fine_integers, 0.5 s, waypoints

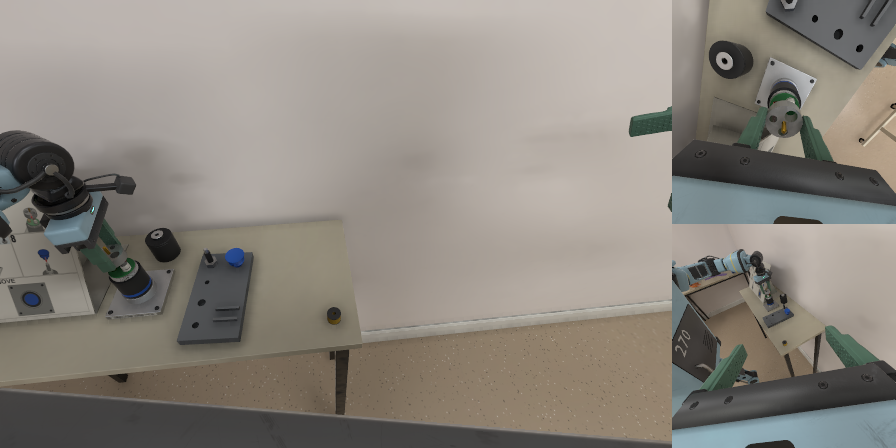R 365 -284 434, 24 88 -41, 97 -24 4, 110. L 431 453 141, 0 1 -100, -94 -35 0, 46. Base. Head 4 46. Camera 96 6 601, 69 5 -72, 7 -100 0
36472,-28445,43404,-17232,-13755,-11492,11000,43140,45340,14125,-25729,17939,79,4584,0,0,0,698,8022

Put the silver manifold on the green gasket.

36474,-28448,43399,-17234,-13753,-11492,11000,43214,45209,12834,-25730,17938,82,3616,-24,21,0,696,8020
